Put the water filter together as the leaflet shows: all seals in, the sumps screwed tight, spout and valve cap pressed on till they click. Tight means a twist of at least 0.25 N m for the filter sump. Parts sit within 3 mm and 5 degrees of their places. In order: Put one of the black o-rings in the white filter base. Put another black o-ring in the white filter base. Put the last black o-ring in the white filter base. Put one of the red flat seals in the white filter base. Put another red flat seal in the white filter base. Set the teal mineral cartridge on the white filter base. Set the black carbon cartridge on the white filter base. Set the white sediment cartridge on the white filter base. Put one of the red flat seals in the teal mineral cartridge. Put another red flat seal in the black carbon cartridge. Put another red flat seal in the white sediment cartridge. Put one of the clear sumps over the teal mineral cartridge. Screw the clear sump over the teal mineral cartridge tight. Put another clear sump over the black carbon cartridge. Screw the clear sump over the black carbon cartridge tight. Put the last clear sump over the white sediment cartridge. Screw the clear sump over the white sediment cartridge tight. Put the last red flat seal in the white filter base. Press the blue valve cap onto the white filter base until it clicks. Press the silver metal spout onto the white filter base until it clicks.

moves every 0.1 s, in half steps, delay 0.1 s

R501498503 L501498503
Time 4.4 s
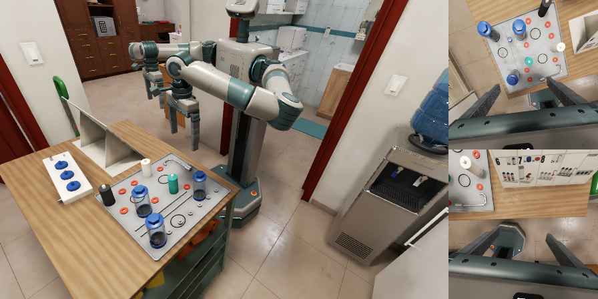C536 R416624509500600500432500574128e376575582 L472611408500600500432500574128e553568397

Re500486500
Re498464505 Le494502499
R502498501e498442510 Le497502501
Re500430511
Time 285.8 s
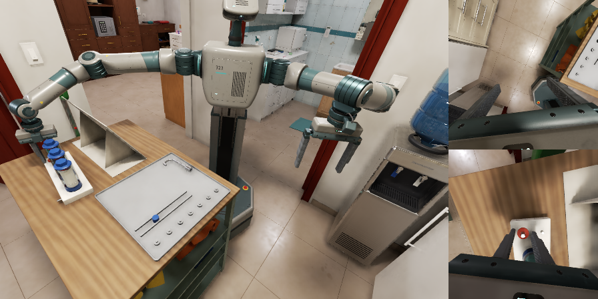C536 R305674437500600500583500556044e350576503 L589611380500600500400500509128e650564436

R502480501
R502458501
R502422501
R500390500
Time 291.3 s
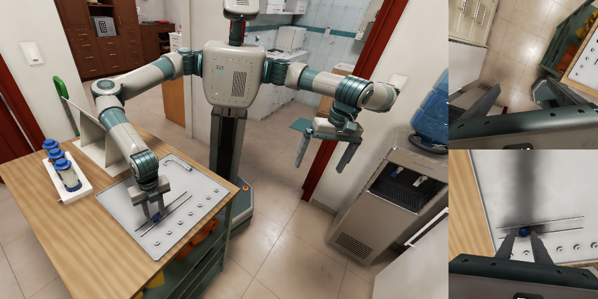C536 R448676369500600500580500560040e398582433 L589611380500600500400500509128e651564436

R501512503
hold
hold
R499498502500500500474
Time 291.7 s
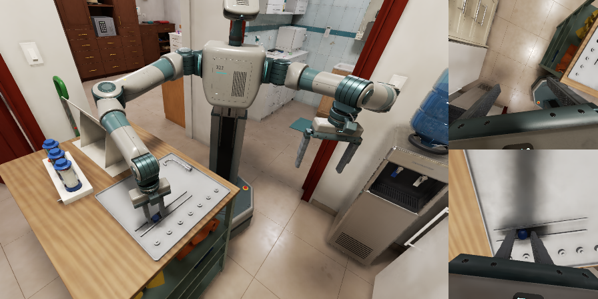C536 R448679369500600500580500560040e398584433 L589611380500600500400500509128e651564436

hold
hold
hold
R498496504
R498486504
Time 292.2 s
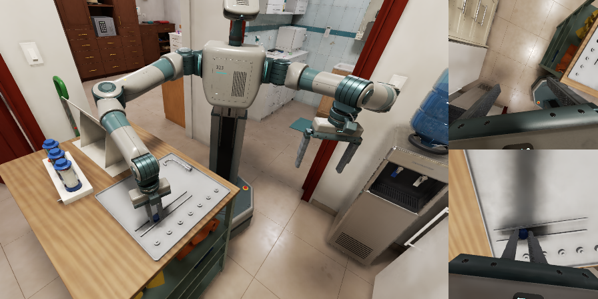C536 R448679369500600500580500560024e399584433 L589611380500600500400500509128e651564436

R500470504
R500452504
R500440504
R498446504
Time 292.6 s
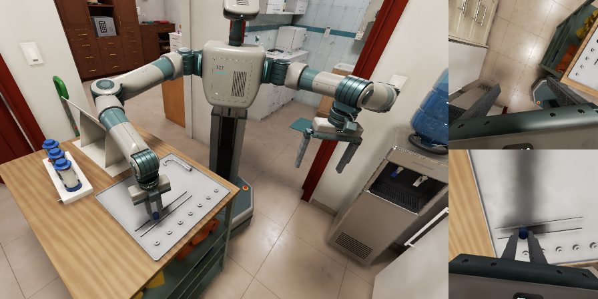C536 R448673369500600500580500560024e397581434 L589611380500600500400500509128e651564436

R499460502
R500480500
hold
hold
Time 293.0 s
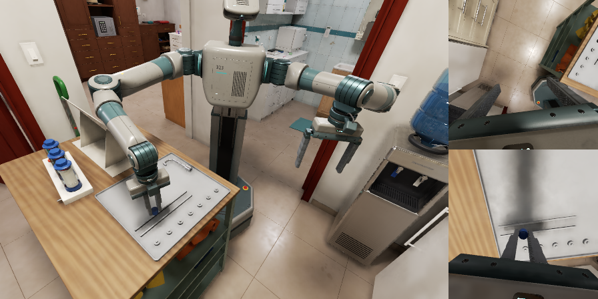C536 R448668369500600500580500560024e396578434 L589611380500600500400500509128e651564436

hold
R498482505e501486498
R492464507
R475438522
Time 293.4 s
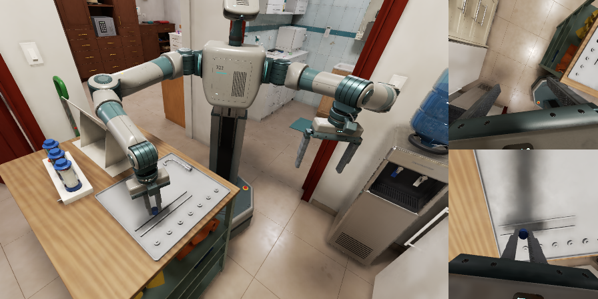C536 R448666369500600500580500560024e396576434 L589611380500600500400500509128e651564436

R453424540
R428426562
R412440579
R400454585
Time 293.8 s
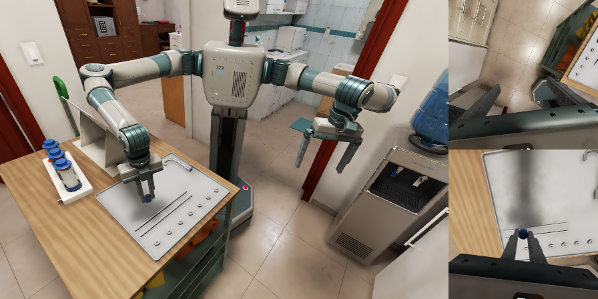C536 R440655376500600500580500560024e388571439 L589611380500600500400500509128e651564436

R396458585
R398458586
R400460585
R400458585e434478598
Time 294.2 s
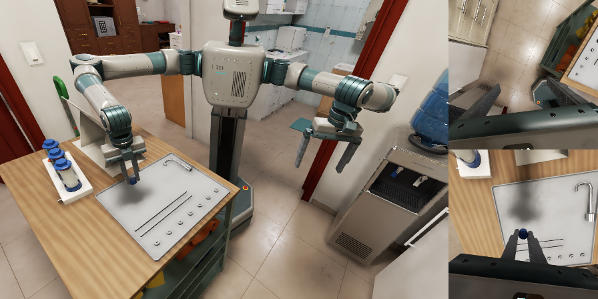C536 R423648390500600500580500560024e372567455 L589611380500600500400500509128e651564436

R400458585
R400456585
R403458584
R399462582
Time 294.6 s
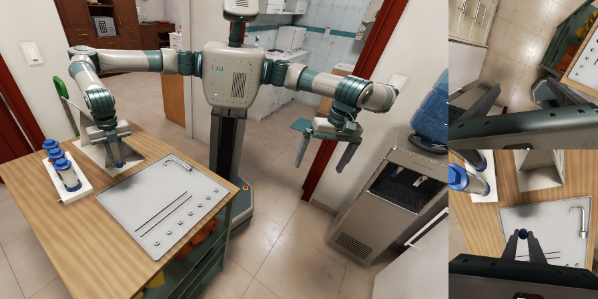C536 R405641404500600500580500560024e360564473 L589611380500600500400500509128e650565436

R396466580
R390472578
R385478575
R381488569
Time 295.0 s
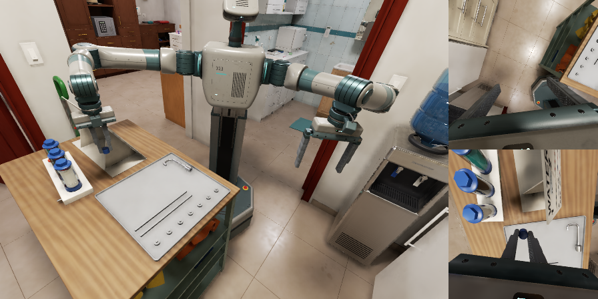C536 R387635417501600500580499560024e353565493 L589611380500600500400500509128e650565436

R377494563e485508587
R375498558
R374498555
R372500554
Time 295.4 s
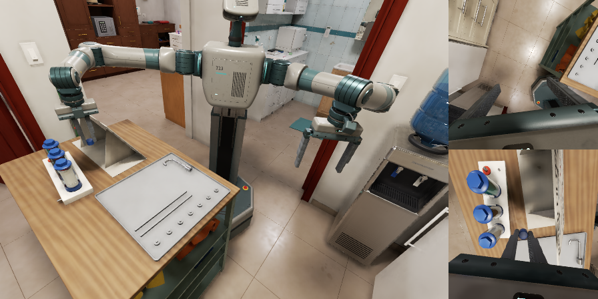C536 R366634427501600500580499560024e349566509 L589611380500600500400500509128e650564436

R372502550
R372502550
R372500550
R373502553
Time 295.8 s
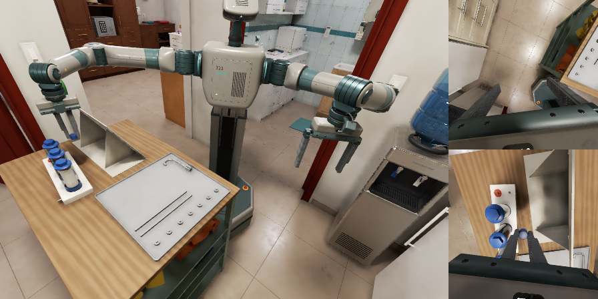C536 R340635437501600500580499560024e348569521 L589611380500600500400500509128e650564436

R374508551
R383528550
R396554545
R423586535
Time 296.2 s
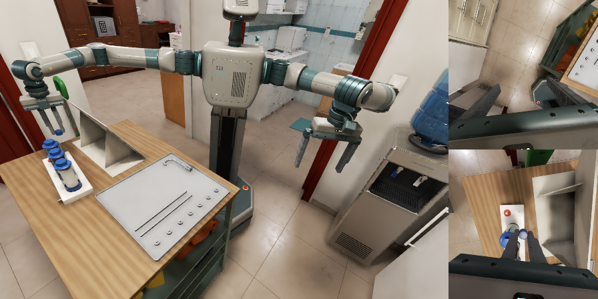C536 R320639445501600500580499560024e348570525 L589611381500600500400500509128e650564436

R448608523
R475612511
R494604504
R502584501
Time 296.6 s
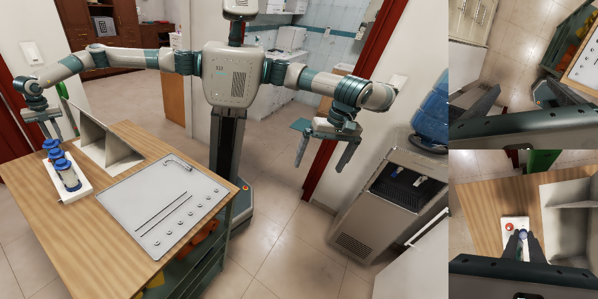C536 R313656447501600501580499560024e348571523 L589611380500600500400500509128e650564436

R504562500
R504536500
R503516499
R502504501
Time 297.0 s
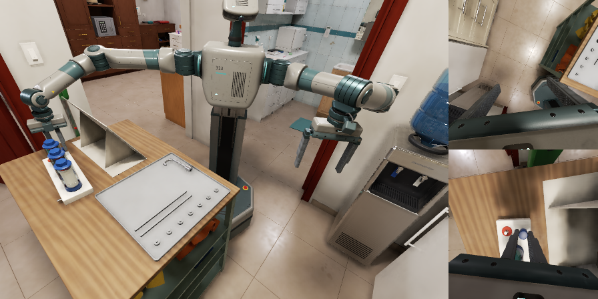C536 R313667447500600501580499560024e348573520 L589611380500600500400500509128e650564436

hold
hold
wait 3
R504496500
R506496501
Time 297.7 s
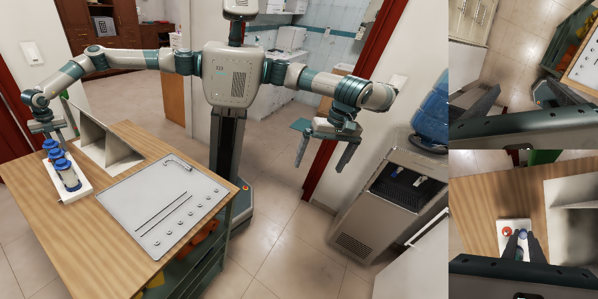C536 R313667447500600500580499560024e348573520 L589611380500600500400500509128e650564436

hold
R504496502
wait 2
R502502501
R502506501
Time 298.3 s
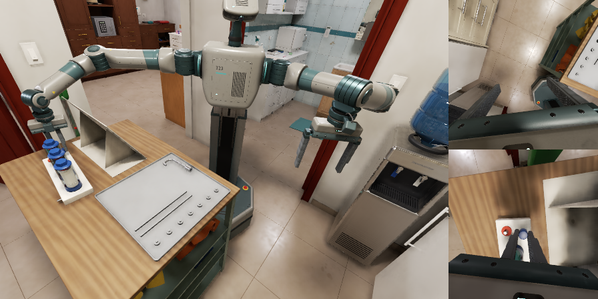C536 R313667447500600500580499560024e348573520 L589611380500600500400500509128e650564436

R502510501
R502512501
R502516501
R501520503
